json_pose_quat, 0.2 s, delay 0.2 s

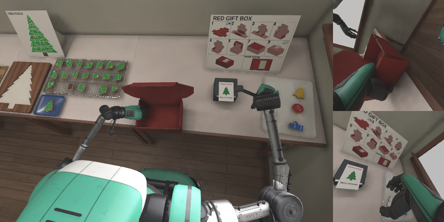R 533 -471 994, 0 0 -100, 90 -43 1, 54, tips 15 12 125, 21 81 125, 4 81 125, -13 82 122, -27 84 109. L 483 97 825, 44 -5 -90, 5 100 -3, 4, tips 15 -40 123, 20 -59 125, 3 -58 125, -13 -57 121, -27 -58 109. Base. Camera 149 -210 1764, 36 16 -92, 13 -98 -12
{"right": {"position": [0.533, -0.471, 0.994], "rotation": [0.003, 0.846, 0.533, 0.001], "gripper": 0.054, "thumb": [0.015, 0.012, 0.125], "index": [0.021, 0.081, 0.125], "middle": [0.004, 0.081, 0.125], "ring": [-0.013, 0.082, 0.122], "little": [-0.027, 0.084, 0.109]}, "left": {"position": [0.483, 0.097, 0.825], "rotation": [0.225, 0.020, 0.974, -0.019], "gripper": 0.004, "thumb": [0.015, -0.040, 0.123], "index": [0.020, -0.059, 0.125], "middle": [0.003, -0.058, 0.125], "ring": [-0.013, -0.057, 0.121], "little": [-0.027, -0.058, 0.109]}, "base": [0.000, 0.000, 0.000]}

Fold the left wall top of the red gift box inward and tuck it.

{"right": {"position": [0.533, -0.471, 0.993], "middle": [0.004, 0.082, 0.125]}, "left": {"position": [0.493, 0.070, 0.825], "rotation": [0.224, 0.025, 0.974, -0.023], "gripper": 0.000, "thumb": [0.018, -0.065, 0.111], "index": [0.020, -0.046, 0.120], "middle": [0.004, -0.051, 0.122], "ring": [-0.012, -0.055, 0.120], "little": [-0.027, -0.057, 0.109]}}
